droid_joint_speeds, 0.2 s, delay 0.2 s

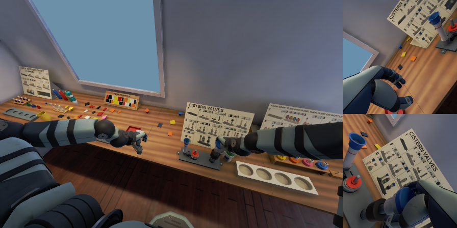R joints 129 15 21 114 15 19 -20, 518 -140 181, 0 -1 -100, 97 24 0, 48, tips 12 9 104, 17 70 105, 3 70 105, -11 70 103. L joints 128 71 40 135 49 30 -43, 419 274 193, 0 0 -100, -100 8 0, 28, tips 13 -19 105, 20 -59 105, 5 -60 105, -8 -34 55. Torso joints 836. Base. Head 16 44. Camera 133 23 754, 69 20 -70, 28 -96 0

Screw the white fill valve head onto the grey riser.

[-0.27, 0.00, -0.23, -0.85, -0.85, -1.72, -1.64, 0.40, 0.000, 0.000, 0.000, 0.000, 0.000, 0.000, 0.000, 0.000, 0.000, 0.000, 0.000, 0.000, 0.00, 0.00, 0.00, -0.01, 0.00, 0.00, -0.01, 0.66, 0.000, 0.000, 0.000, 0.000, 0.000, 0.000, 0.000, 0.000, 0.000, 0.000, 0.000, 0.000, 0.000, 0.000, 0.000, 0.00, 0.00, 0.00]
